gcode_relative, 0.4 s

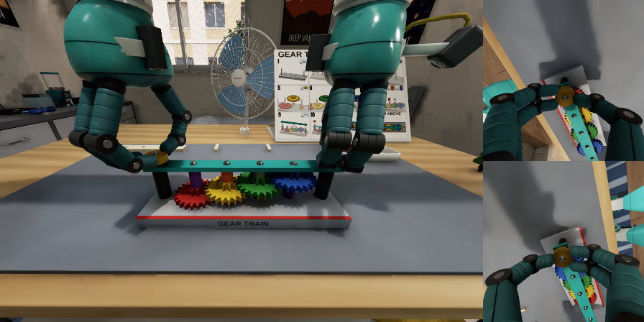R 378 -113 79, 0 0 -100, -95 30 0, 20, tips 0 -21 129, 12 16 130, -12 15 131. L 377 111 79, 0 0 -100, 91 -41 0, 19, tips 0 21 129, 12 -15 131, -12 -15 131. Base. Head 0 26. Camera 191 0 169, 90 0 -44, 0 -100 0

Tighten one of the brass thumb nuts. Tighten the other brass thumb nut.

T1 G91 G1 X1.6 Y-0.7 Z-0.1 A-0.1 B0.0 C-45.9 S5.0
T2 G91 G1 X0.6 Y1.8 Z-0.1 A0.0 B0.3 C-49.4 S4.4
